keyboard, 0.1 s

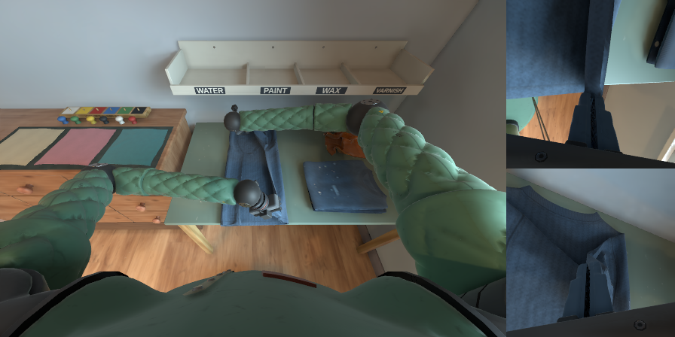R -12 605 763, 36 65 67, 75 -63 20, 2. L 99 651 269, 57 82 0, 82 -57 0, 3. Base. Head 0 52. Camera 1482, 0 79 61, 100 0 0

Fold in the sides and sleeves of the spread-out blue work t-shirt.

R> a10 f9 q1 l2 z2 L> a6 f4 l2 x3
